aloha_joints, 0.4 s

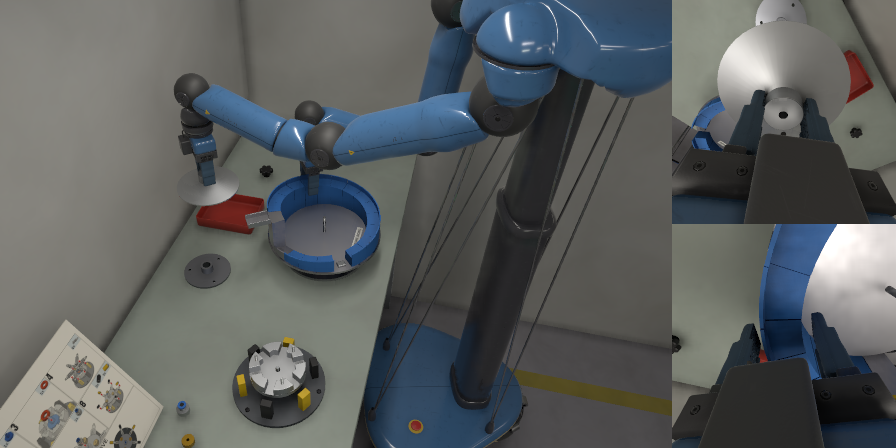R joints -1 -2 112 0 -109 163, 418 -210 142, 1 0 -100, -31 95 -1, 56. L joints -24 55 51 0 -106 47, 661 -41 308, 0 -1 -100, 40 -92 1, 40. Torso joints 842. Base. Camera 398 1058 1159, -3 -73 -68, -100 3 2
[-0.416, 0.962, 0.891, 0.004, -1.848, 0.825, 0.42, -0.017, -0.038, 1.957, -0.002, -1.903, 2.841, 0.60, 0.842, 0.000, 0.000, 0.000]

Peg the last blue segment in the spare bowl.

[-0.417, 0.962, 0.898, 0.003, -1.854, 0.826, 0.00, 0.121, -0.071, 2.157, -0.004, -1.972, 2.600, 0.60, 0.842, 0.000, 0.000, 0.000]
